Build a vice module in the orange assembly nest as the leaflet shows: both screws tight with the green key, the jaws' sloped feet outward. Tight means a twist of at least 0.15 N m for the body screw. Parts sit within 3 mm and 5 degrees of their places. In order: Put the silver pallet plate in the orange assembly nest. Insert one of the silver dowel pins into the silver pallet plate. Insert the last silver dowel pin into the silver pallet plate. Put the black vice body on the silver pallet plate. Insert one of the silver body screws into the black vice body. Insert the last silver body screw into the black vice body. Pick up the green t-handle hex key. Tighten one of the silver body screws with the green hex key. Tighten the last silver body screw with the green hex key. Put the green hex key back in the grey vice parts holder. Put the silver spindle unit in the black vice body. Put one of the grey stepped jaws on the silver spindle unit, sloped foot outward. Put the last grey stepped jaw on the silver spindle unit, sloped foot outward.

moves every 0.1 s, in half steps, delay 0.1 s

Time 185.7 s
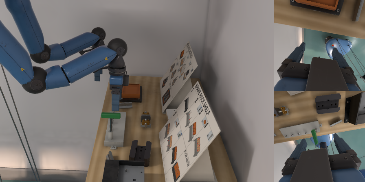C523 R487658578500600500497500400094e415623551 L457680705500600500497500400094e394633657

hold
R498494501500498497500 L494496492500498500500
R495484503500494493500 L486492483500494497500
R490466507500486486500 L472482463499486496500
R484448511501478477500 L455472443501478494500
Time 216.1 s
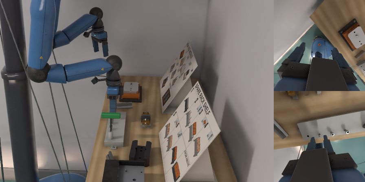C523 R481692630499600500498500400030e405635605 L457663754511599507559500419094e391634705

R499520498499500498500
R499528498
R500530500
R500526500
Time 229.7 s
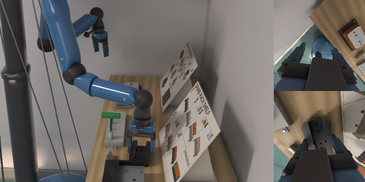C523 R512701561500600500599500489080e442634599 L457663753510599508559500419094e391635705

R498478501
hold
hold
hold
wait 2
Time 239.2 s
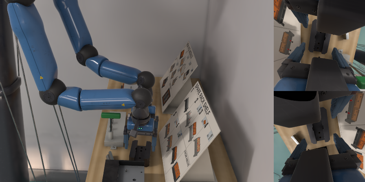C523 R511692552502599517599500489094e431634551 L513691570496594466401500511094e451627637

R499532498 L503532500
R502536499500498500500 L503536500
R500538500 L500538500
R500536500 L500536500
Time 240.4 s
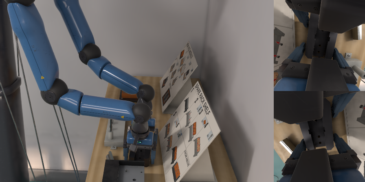C523 R511706551502598517599500490094e432633551 L513705570496594466401500511094e454625635

R500500500500500500460 L500500500500500500460
hold
R498498501500500500460 L498500501500500500460
R498498501500500500490 L500498500500500500490
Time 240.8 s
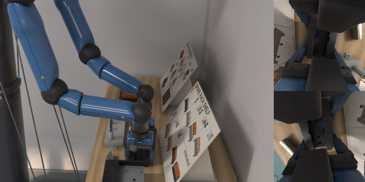C523 R511706551502599517599500490085e432633551 L513705570496594466401500511083e454625635

R498498501500500500490 L500500497499500498490
R498498501500500500490 L499500496500500500490
L499500496500500500490
L499500496500502500490
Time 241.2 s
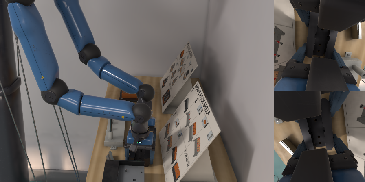C523 R511706551502599517599500489085e432633551 L513705570496594466401500511080e454625635

hold
hold
hold
hold
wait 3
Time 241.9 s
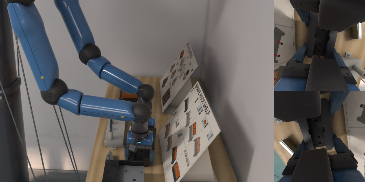C523 R511706551502599517599500489085e432633551 L513705570496594466401500512080e454625635

hold
R501498502500498500514
R501498502500498500505
hold
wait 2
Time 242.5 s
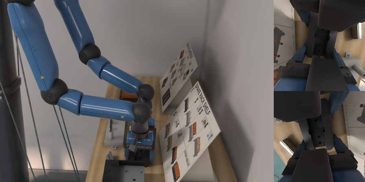C523 R511706551502599517599500489085e432633551 L513705570496594466401500512080e454625635

hold
R499498498
R499494498
R499492498500500500460
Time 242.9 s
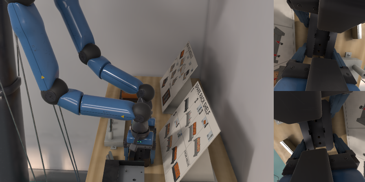C523 R511705552502599517599500489090e432633551 L513705570496594466401500512080e454625635

R499496498500500500460
R500496500502500499490
R500496500500500500490
R499498498500500500490
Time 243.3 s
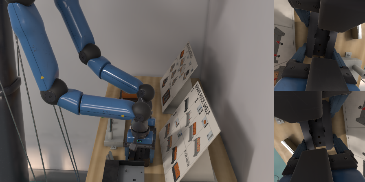C523 R511705552502598517599500489084e432633551 L513705570496594466401500512080e454625635

hold
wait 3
R499490498 L499494496
R500484500 L499488496
R502478499 L500480497
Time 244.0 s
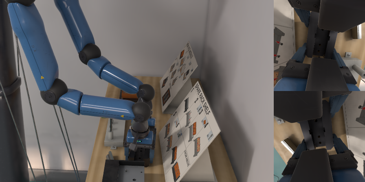C523 R511705551502598517599500489084e431634551 L513705570496594466401500512080e454625635

R501472502 L500474500
R500470503 L498472501
R498474504 L498476501499500498500
R498480501 L497482500
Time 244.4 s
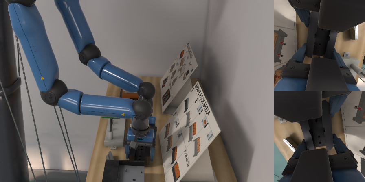C523 R511701551501598518599501489084e431634551 L514702570495594466401499512080e453626636

R498480501 L500484500
hold
hold
hold
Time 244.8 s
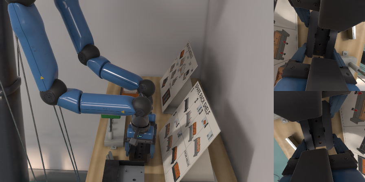C523 R511699551502598517599500489084e431634551 L514700570496594465401500512080e453626636

hold
hold
R499478508 L497480507502498499500
R500464514500498500500 L499466516
R502454523 L499456523502498499500
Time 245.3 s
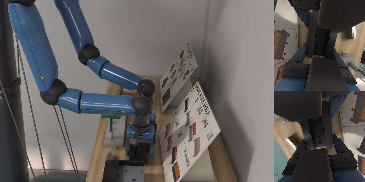C523 R512697552502598518599500490084e431634551 L514698571496594465401500511080e452627637

R500452532500498500500 L499454530502498499500
R499454537502498499500 L499456537502496499500
R500460542502498499500 L500462542
R500464546 L500466546502498499500
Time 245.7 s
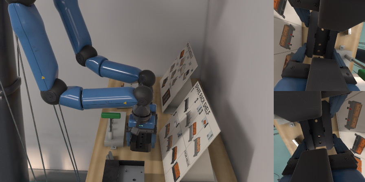C523 R512690558501598518600500491084e431634552 L514690576497594466400500510080e449629641

R500468549500498500500 L500470549
R499474552 L498476553502498499500
R499478554 L497480556
R498482557 L497484556
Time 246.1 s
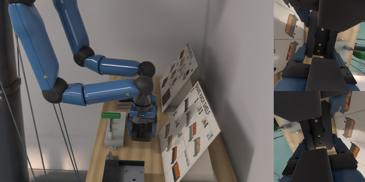C523 R513685568501598518600500492085e432633555 L514685587497594466400500509080e446631646

R497486556 L497488556
R497488556 L497492556
R498490557 L497492556
R498492557502498499500 L496494557
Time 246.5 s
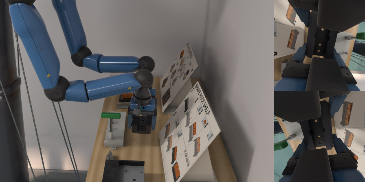C523 R513684580501598518600500492084e433633558 L515684599498594466400501509080e442633651

R497492556 L497494556
R497490556 L497492556
R496490557 L496492557
R496492557 L496494557
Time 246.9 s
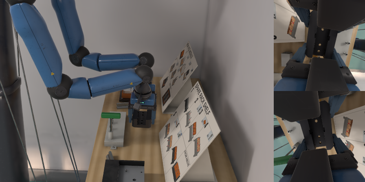C523 R513683593501598519600501492084e435632561 L515684611498594466400501508080e439634655

R495492555 L495494555
R493492556 L493492556
R490492556499500498490 L492490555500500500500
R486492554500498500490 L489490554
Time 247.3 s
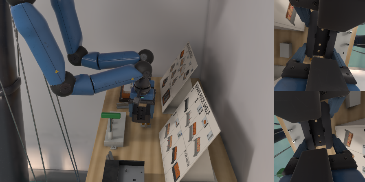C523 R513683607502598519600500492080e437631566 L514684625497594467400500508080e436635658

R485492555500498500490 L486490554
R482494554 L485492555
R481494553 L482490554
R479492551 L481490553
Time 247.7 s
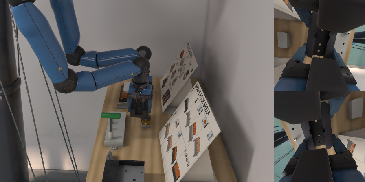C523 R510683617501598518600500492080e438630570 L512684636497594467400500508080e433635660

R480492548 L481490550
R481492540 L484492540
R485492528 L488492528
R491492516 L491492516
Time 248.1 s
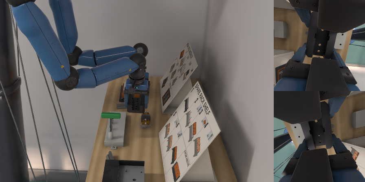C523 R507683628501598518600500492080e439629574 L508684647497594467400500508080e430636662

R495492506 L496492508
hold
hold
hold
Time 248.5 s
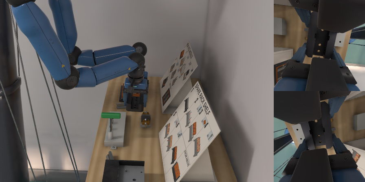C523 R506683631501598518600500492080e439629575 L508684649497594467400500508080e429636662

B499504500
B499511501
B498519503
B496527504
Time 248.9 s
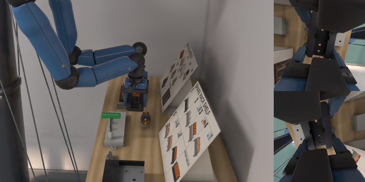C523 R506683633501598519600500492080e439629579 L508684651497594467400500508080e429636667

B495534505
B495539506
B494543506
B494547506
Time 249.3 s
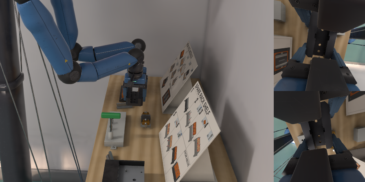C523 R505683648501598518600500494080e439629592 L506684667498594467400500506080e428636679

B494549507
B493550507
L498492501 B493549507
B494547507
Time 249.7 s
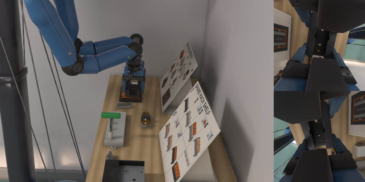C523 R503683675501598518600500496080e438629620 L504684694499594467400500504080e425636707

B494544507
B495539505
B496534504
B497528504
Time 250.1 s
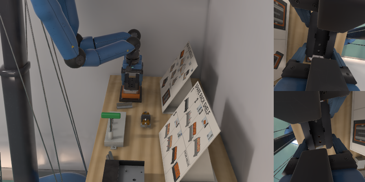C523 R502683695500598518600500498080e437629635 L502684713499594466400500502080e423636722

B497521503
B498512502
B499505501
hold
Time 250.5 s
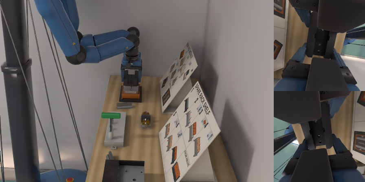C523 R501684705500598518600500499080e437629645 L501684724500594466400500501080e422636731

hold
hold
hold
hold
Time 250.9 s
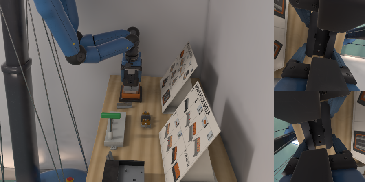C523 R500683704500598519600500499080e437629645 L501684723500594467400500501080e422636732

hold
hold
hold
hold
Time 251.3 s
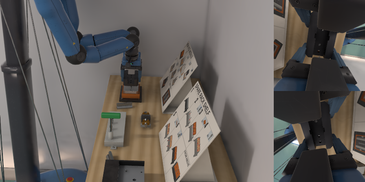C523 R500683705500598518600500499080e437629645 L501684724500594467400500501080e422636732

R498496497497500500500 L499498498
R498500497 L497504500497502500500
R497502500496502501500 L498506501496502501500
R497502500496502501500 L498506501494502499500
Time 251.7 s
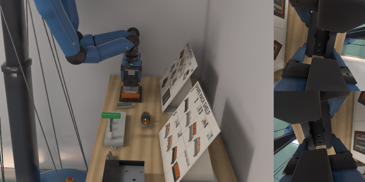C523 R500684705500599517600500498080e437629645 L501685723499594466400500502080e422636732

R499498498497500500500 L500502500
R498496497497500500500 L497498500497500500500
L496494498
hold
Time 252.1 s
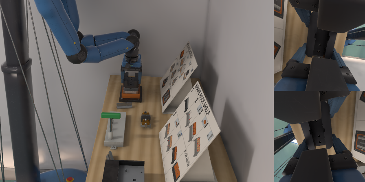C523 R501686705500599514600500497080e438628647 L501688723499593463400500503080e422636732

hold
hold
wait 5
L494490499
hold
